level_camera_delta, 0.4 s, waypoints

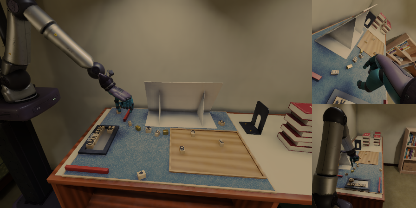R -163 390 722, -1 100 1, 99 1 -12, 27, tips 15 18 124, 15 76 126, 7 43 74, -10 40 66, -21 39 60. Base. Camera 544, 0 44 90, 100 1 0

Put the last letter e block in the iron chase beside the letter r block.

R512517527498550499499t500500500i500501500m500500500r500500500l500500500 B500500500
